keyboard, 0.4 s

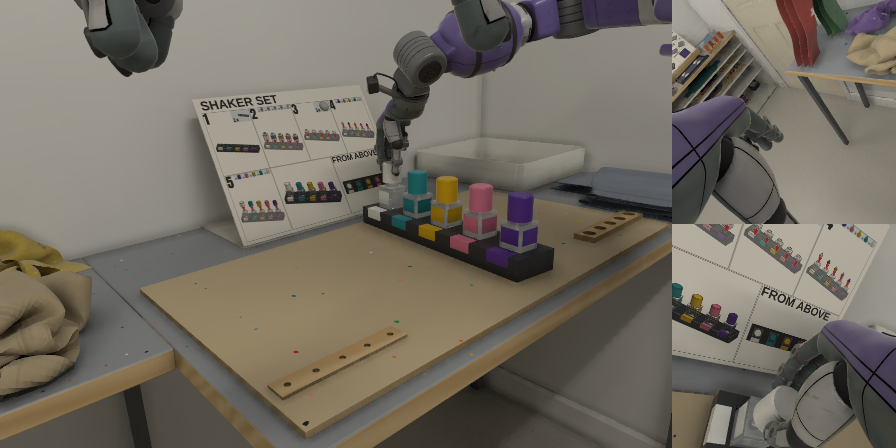R 96 196 982, -1 100 -1, -23 0 97, 28, tips 14 25 124, 24 68 125, 6 69 125, -10 40 59. L -5 -13 188, 0 100 -1, 99 0 14, 96, tips 15 12 123, 21 -106 124, 4 -106 125, -13 -107 122. Base. Camera 318, -2 30 95, 100 5 0

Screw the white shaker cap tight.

R> a1 f1 w1 e44 x15 ring 0 1 -1
